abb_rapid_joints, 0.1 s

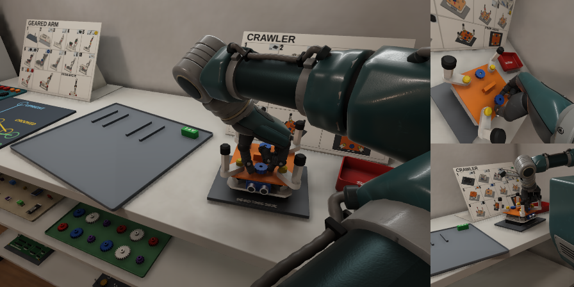R joints 109 24 -99 109 74 -103 119, 517 -23 81, 0 0 -100, 79 -62 0, 12, tips 15 27 124, 15 66 126, 6 43 74, -10 40 66, -22 39 59. Torso joints 554. Camera 171 -230 377, 62 59 -53, 68 -73 -1
MoveAbsJ [109.3,23.6,-98.8,108.5,74.3,-102.7,119.1], vmax, fine, tool0;
g_MoveTo 12.2;
Set_thumb [14.8,27.2,124.1];
Set_index [14.9,65.6,125.6];
Set_middle [6.2,43.2,73.9];
Set_ring [-9.8,39.9,66.1];
Set_little [-21.7,39.3,59.4];
Set_torso [553.7];

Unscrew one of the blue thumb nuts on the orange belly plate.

MoveAbsJ [110.3,24.8,-99.4,110.0,73.8,-99.8,115.6], vmax, fine, tool0;
g_MoveTo 0.0;
Set_thumb [15.8,36.2,122.1];
Set_index [16.9,55.6,122.6];
Set_middle [6.2,43.2,70.9];
Set_ring [-9.8,39.9,63.1];
Set_little [-20.7,39.3,57.4];
Set_torso [552.6];
